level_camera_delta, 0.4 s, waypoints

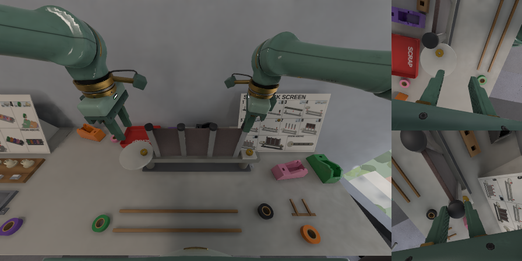R 172 308 312, 0 100 0, 26 0 97, 27. L -204 268 254, 0 100 -1, 0 -1 -100, 42. Base. Head 0 47. Camera 594, 0 73 68, 100 0 0

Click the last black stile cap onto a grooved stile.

R500507499500500500490 L500500500500500500500 B500500500
